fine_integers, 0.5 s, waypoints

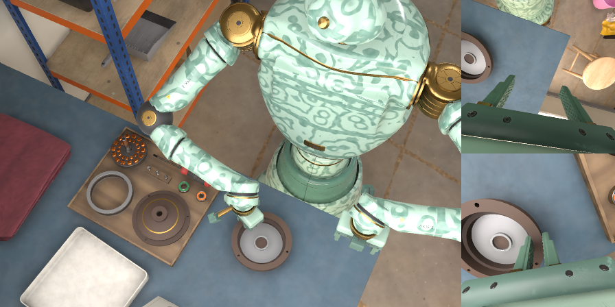R 380 -112 38, 0 0 -100, -45 -89 0, 17. L 373 184 186, 0 0 -100, 0 100 0, 80. Base. Camera 855 114 1545, -39 -20 -90, -40 92 -4
37953,-11151,3842,30521,-7294,-15,1679,37333,18370,18572,12,-31394,0,8000,0,0,0

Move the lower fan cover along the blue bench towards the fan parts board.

37612,-11001,3493,30498,-7327,1,1,37309,18379,18577,13,-31405,-2,8000,20,7,1
